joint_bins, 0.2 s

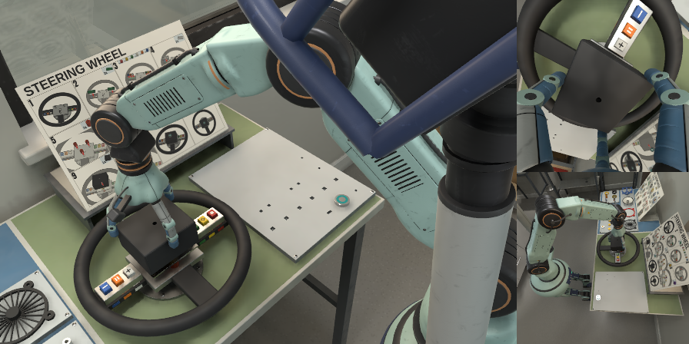R joints -21 28 87 -4 57 27, 498 194 139, 0 0 -100, 100 -8 0, 128, tips 0 -66 148, 65 36 148, -66 37 147. Torso joints 255. Base. Camera -84 494 823, 51 -53 -68, -75 -66 -5

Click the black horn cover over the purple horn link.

128 129 130 128 125 128 203 128 128 128 128 128 128 128 128 128 128 128 128 128
